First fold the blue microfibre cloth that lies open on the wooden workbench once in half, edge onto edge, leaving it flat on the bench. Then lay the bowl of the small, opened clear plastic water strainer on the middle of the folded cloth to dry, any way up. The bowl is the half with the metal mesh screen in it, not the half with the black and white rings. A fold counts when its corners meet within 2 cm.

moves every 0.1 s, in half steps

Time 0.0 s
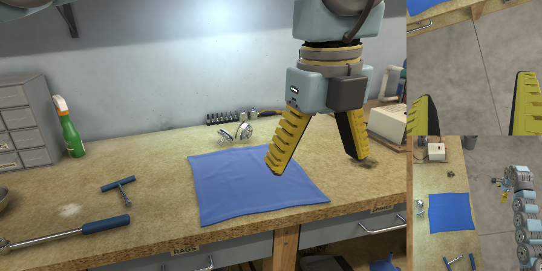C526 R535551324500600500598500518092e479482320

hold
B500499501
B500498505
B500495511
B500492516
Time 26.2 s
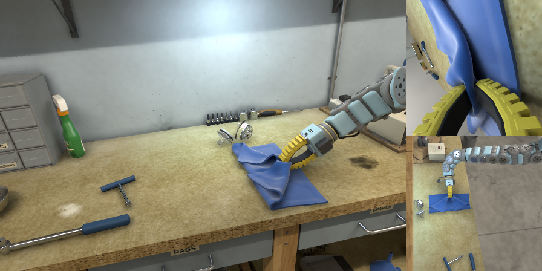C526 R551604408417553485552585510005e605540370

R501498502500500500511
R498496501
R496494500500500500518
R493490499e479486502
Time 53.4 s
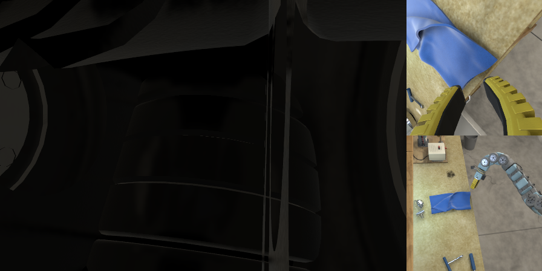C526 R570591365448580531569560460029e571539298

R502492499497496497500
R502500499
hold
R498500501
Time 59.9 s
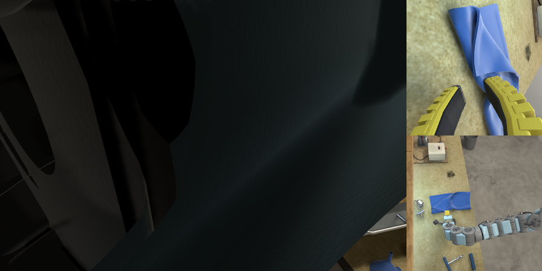C526 R511599411575564515563423512029e471549345

R430500486500492500500 B488500477
R432500487498492499500 B488501477
R426502486498490499500 B487500477
R426502484500490500500 B487499476
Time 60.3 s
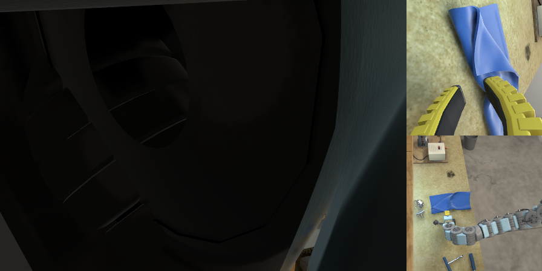C526 R510599411575564515563423512029e474551346

R428502483500492500500 B487499476
R429502482500492500500 B487499476
R428498484500492500500 B487499477
R429500483498490499500 B487499477
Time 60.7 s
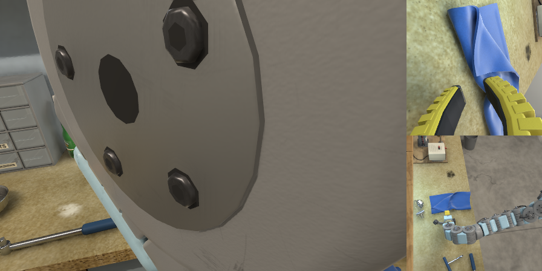C526 R511599411575564514563423512029e477553347

R426500485500490500500 B488499477
R432500484500492500500 B488499478
R436500482500492500500 B488498479
R438500483500492500500 B489497479
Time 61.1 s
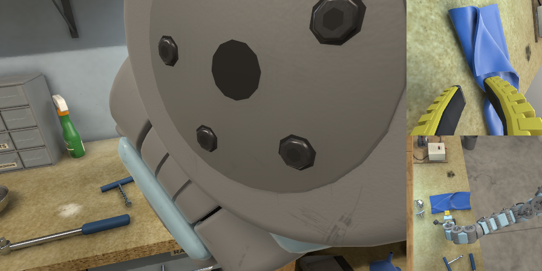C526 R511599411575564515563423512029e479554347

R442500486498494499500 B490498480
R442500485498494499500 B490499482
R447500486500494500500 B490498483
R453502487500494500500 B491498484
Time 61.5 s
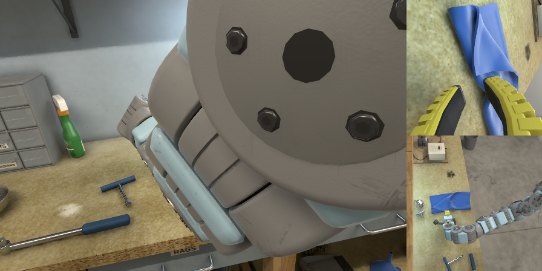C526 R511599411575564514563423512029e481555348

R456500490500494500500 B492498486
R459500488500494500500 B494498488
R467498491500496500500 B494498489
R471500491 B495499490
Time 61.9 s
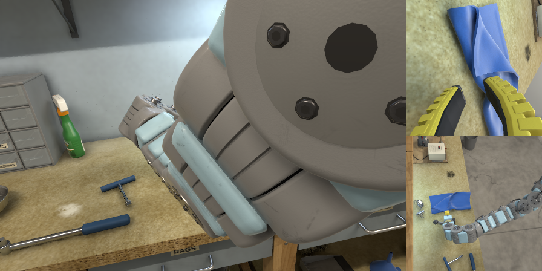C526 R511599411575564514563423512029e482555349

R476500494500498500500 B496499492
R481500494500496500500 B497499494
R488500497 B497499496
R493502497 B498499497
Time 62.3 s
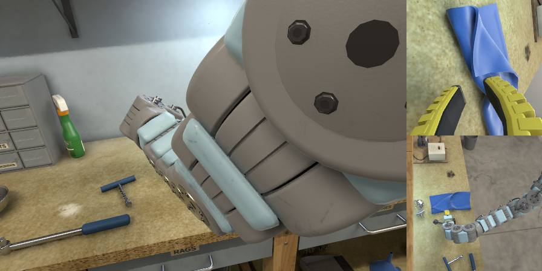C526 R511599411575564514563423512029e483555349

hold
R498500499
hold
hold
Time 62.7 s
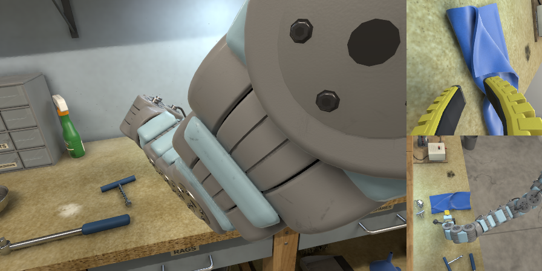C526 R511599411575564514563423512029e483555349

hold
R498500499
R496500498 B499500499
R494500500 B499500498
R492500499500498500500 B498499498
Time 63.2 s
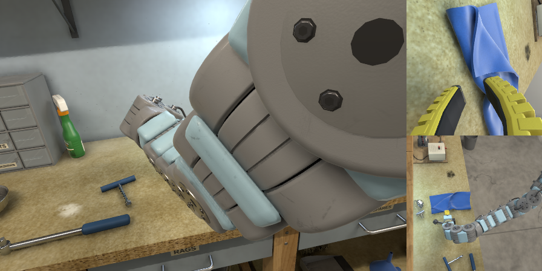C526 R511599411576564514563423512029e483555349

R486500497 B498499497
R487500495 B497499496
R483500495500498500500 B496499495
R483500495 B496499495
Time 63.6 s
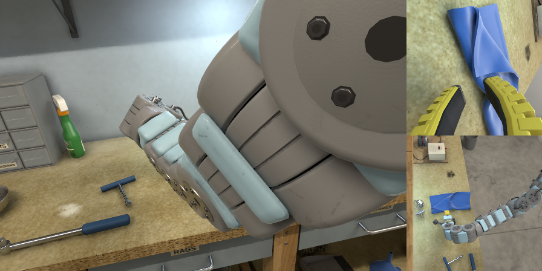C526 R511599411575564514563423512029e483555349

R479500494500498500500 B496499494
R474498494500498500500 B495498493
R476500491500496500500 B494498492
R473500492500496500500 B494498492
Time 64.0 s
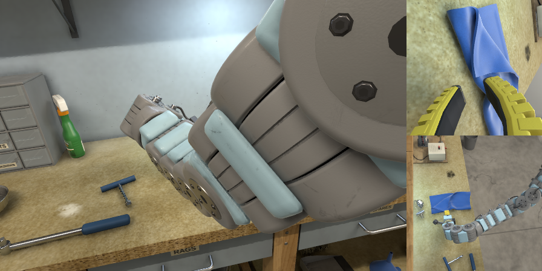C526 R511599411575564514563423512029e484555350

R470502489 B494498492
R464498493500496500500 B493498491
R464502487 B492497490
R462502487500496500500e479492488 B492497489
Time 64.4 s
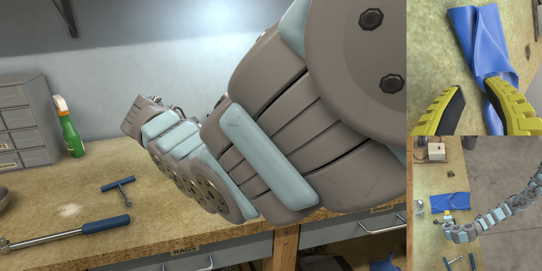C526 R511599411575564514563423512029e484555350

R460500488500496500500 B492497489
R457490484500494500500 B492496488
R451492489 B491496488
R459502485500496500500 B491497488
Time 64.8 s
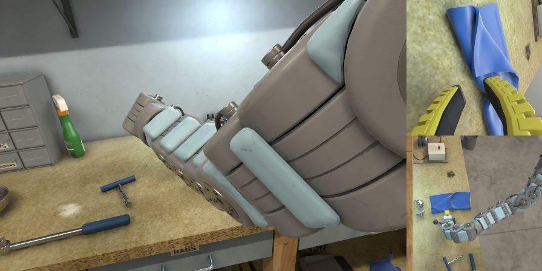C526 R511599411575564514563423512029e486553351

R454500486500494500500e468488482 B491496488
R454500485500494500500 B491496487
R453498483500496500500 B490496487
R453502481500494500500 B490495487
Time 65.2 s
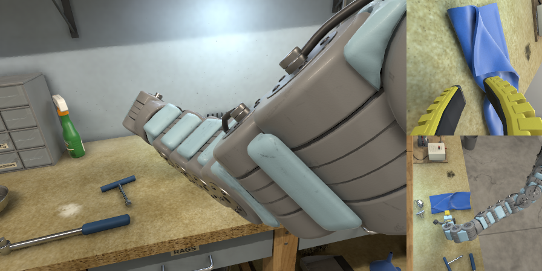C526 R511599411575564514563423512029e487552351

R451500483500494500500 B490495487
R453500482500494500500e463486483 B490495486
R451500482500494500500 B490495486
R449500482500496500500 B490495486
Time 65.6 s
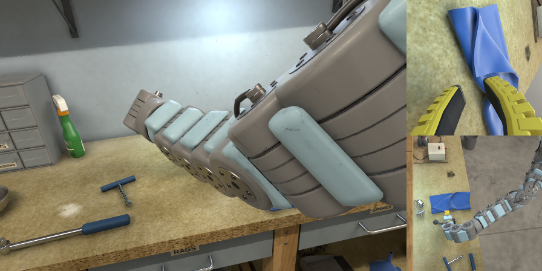C526 R511599411575564515563423512029e488550352

R449500479498496500500 B490495486
R448496483500494500500 B490495486
R453500481500494500500 B491495486
R455502480500494500500 B491494486
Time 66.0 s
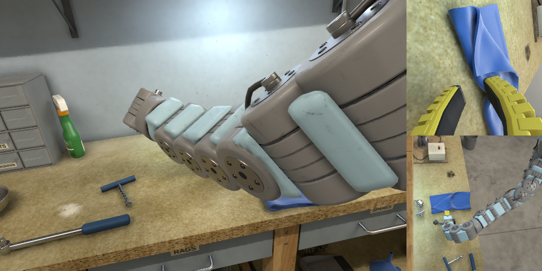C526 R510599411575564514563423512029e488548353

R451500480500494500500 B490494486
R452502480500496500500 B490495487
R452502481500496500500 B491495487
R454498482500494500500 B492494487
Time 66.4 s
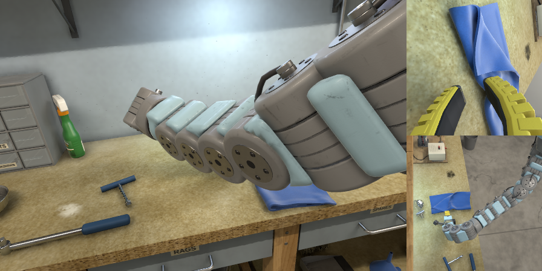C526 R510599411576564514563423512029e489547353

R456498482500494500500 B492494487
R456500483500496500500 B491495487
R456500481500496502500 B492495488
R460498482500496502500 B493494489
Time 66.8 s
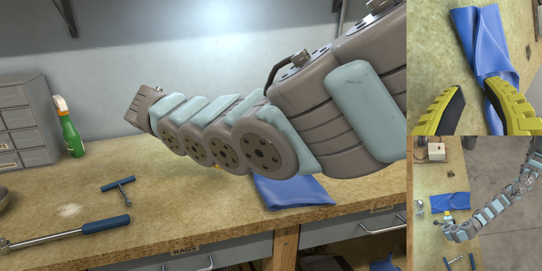C526 R510599411575564514563423512029e490546354

R463500483500496500500 B493495489
R465500483500496500500 B492496489
R465502482498496500500 B493495490
R469500486498496500500 B494495491
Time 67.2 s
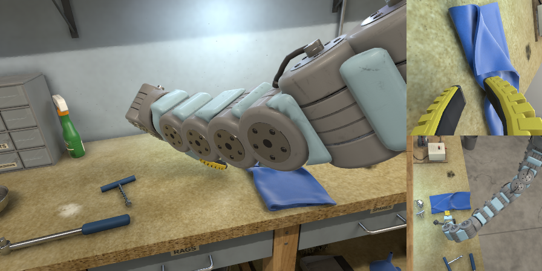C526 R510599411575564514563423512029e491544355

R469498488500496500500 B495496491
R471500487500496500500 B495496491
R470498489 B495496492
R474500489500498500500 B495496493
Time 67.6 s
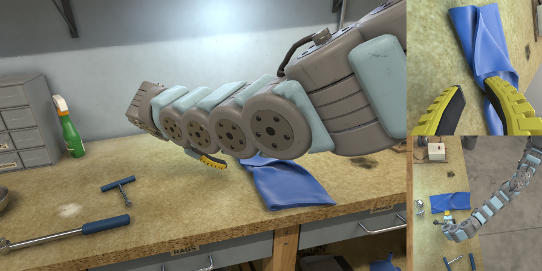C526 R510599411575564514563423512029e491542356

R478500491500496500500 B496497494
R482502490 B497498494
R484502492 B497498495
R486500494500498500500 B497498496
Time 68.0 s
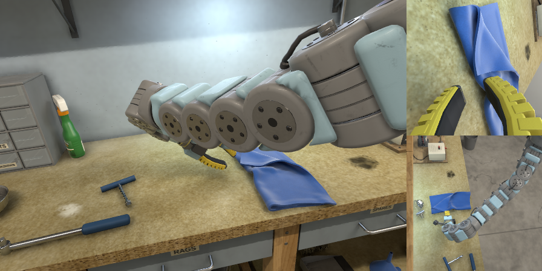C526 R510599411576564514563423512029e491540356

R488500496 B498498497
R490500496 B499498497
R492498498 B499499498
hold
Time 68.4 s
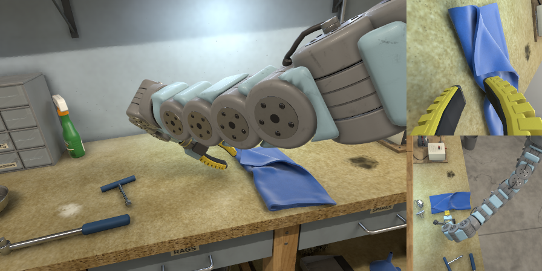C526 R510599411576564514563423512029e491540357

hold
R498498500
hold
hold
hold
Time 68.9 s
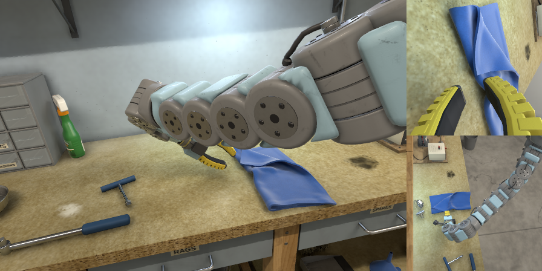C526 R510599411576564514563423512029e491540357

R506506506
R512512510e500492508
R520514516e498480514
R524514516e498474518
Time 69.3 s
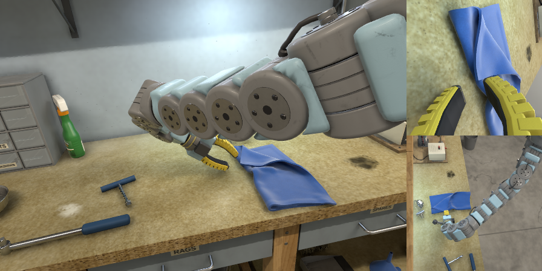C526 R513601413576564514563423512029e491537359

R528514520e500472522
R528512516
R526506514
R526504508
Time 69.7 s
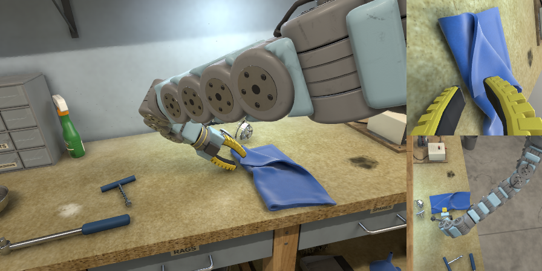C526 R519604416576564514563423512029e492534363

R522500506
R522500504
R520500504
R514500502
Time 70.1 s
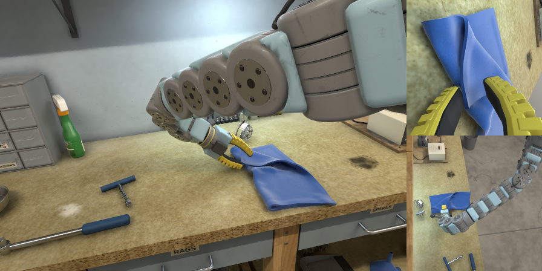C526 R524604418576564514563423512029e494532364

R504498500
hold
hold
hold
